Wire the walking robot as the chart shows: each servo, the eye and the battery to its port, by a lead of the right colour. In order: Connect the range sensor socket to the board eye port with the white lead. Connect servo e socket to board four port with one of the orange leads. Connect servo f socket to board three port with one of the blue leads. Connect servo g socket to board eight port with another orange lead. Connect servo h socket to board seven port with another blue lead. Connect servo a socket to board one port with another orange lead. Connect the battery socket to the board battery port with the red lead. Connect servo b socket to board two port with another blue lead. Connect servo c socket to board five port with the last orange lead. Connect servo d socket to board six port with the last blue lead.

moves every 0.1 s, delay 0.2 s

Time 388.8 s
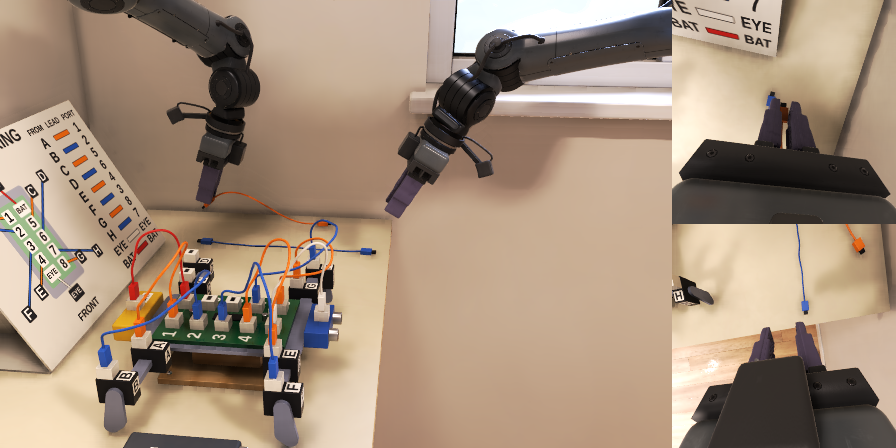C523 R521602507451587506511500599031e623522474 L437607534469595501510502600013e420506482

L504495498499500490500
L505495498499500490500
L506495499499500490500
L506495499499500490500
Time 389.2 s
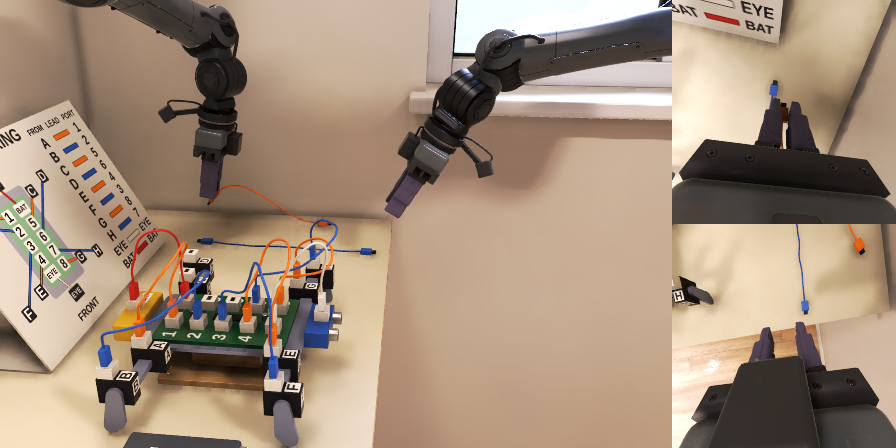C523 R521602507451587506511500599031e623522474 L440605533483598500510502599013e415504479

L505494499500500491500
L506494498500501491500
L506493498499501490500
L507492498499500490500
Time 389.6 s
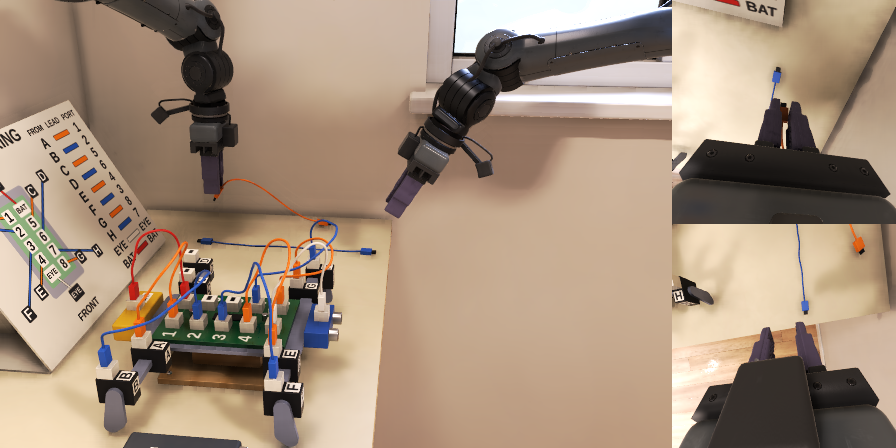C523 R521602507451587506511500599031e623522474 L442602533497600499511501599013e412502476

L507492498499500490500
L506492497499500490500
L507489498499500490500
L509487498499500491500
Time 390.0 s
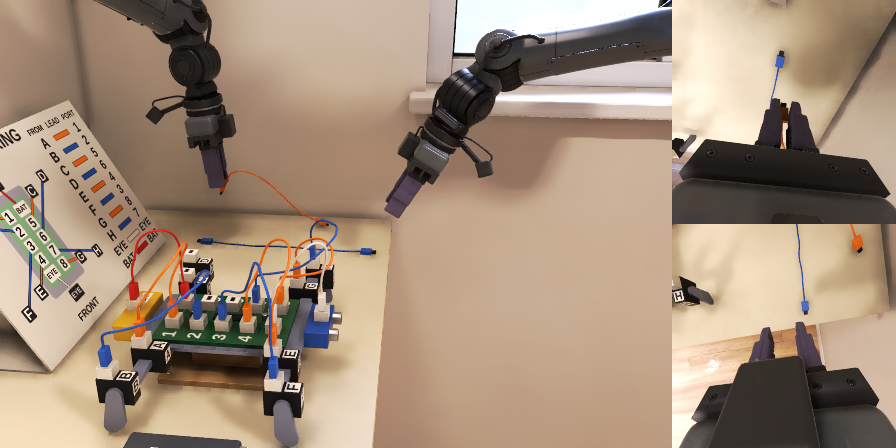C523 R521602507451587506511500599031e623522474 L445599532512599498511501599013e409500473

L510485498499500491500
L512483498499500490500
L513481497499501490500
L514480497499501490500
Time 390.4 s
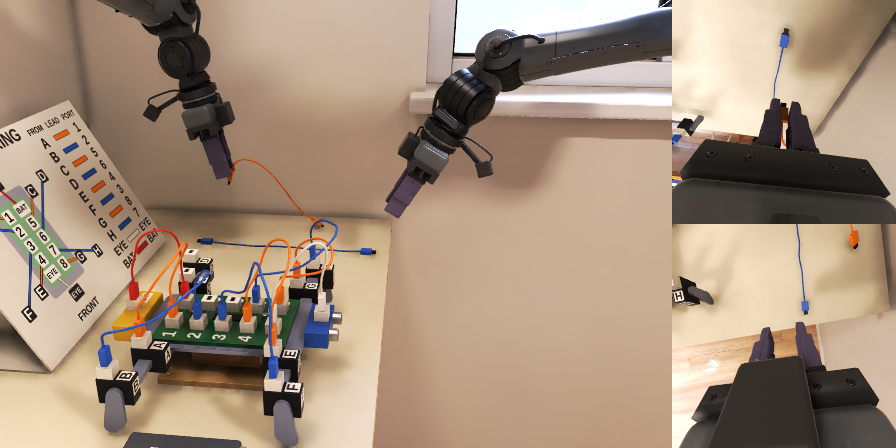C523 R521602507451587506511500599031e623522474 L449593531526596496512500599013e407499471

L515479497499500490500
L517479497499500491500
L518481497499500493500
L519483497499500494500
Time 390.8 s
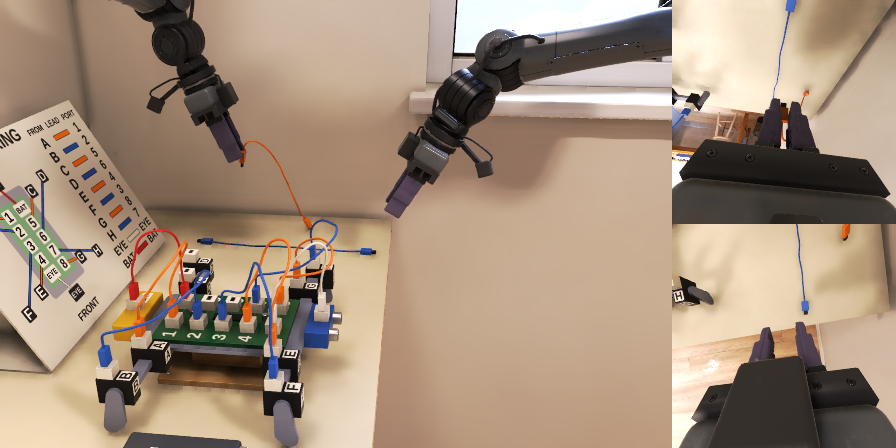C523 R521602507451587506511500599031e623522474 L455585530540591495512500599013e404496468

L521485497
L524486498
L527486498
L528487497
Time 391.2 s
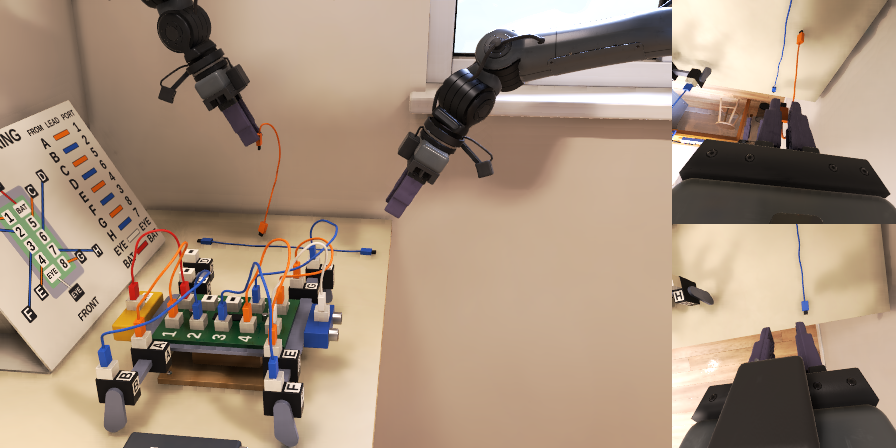C523 R521602507451587506511500599031e623522474 L464577528548588494512500599013e404495468

L527487497
L525487497
L522486497
L518486497
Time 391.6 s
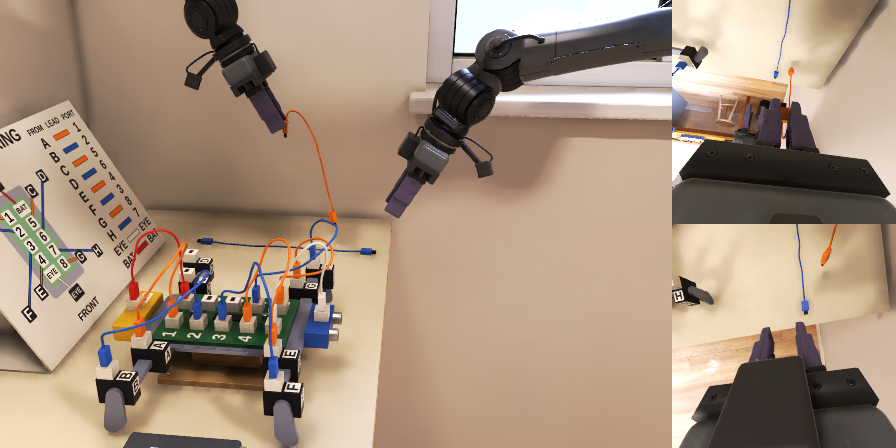C523 R521602507451587506511500599031e623522474 L476571527548588494512500599013e405496470

L514486493
L511486487
L508486480
L507486475e489489489
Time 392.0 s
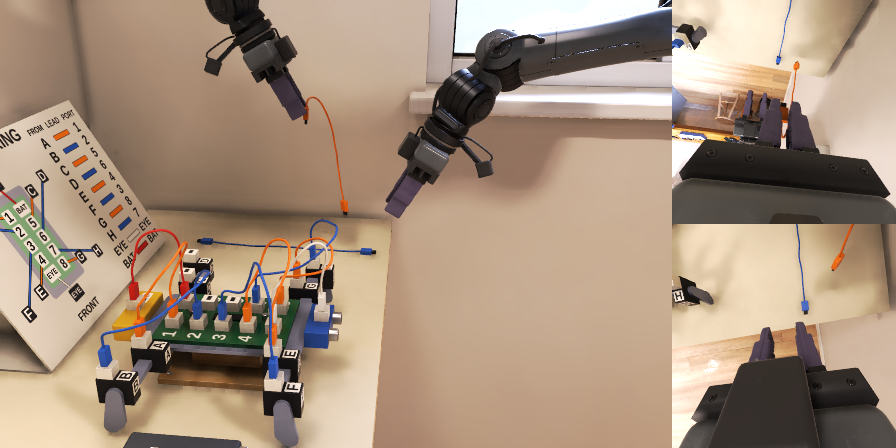C523 R521602507451587506511500599031e623522474 L484565525548588494512500599013e406496472

L505487474
L503488476
L502492482
L501495490
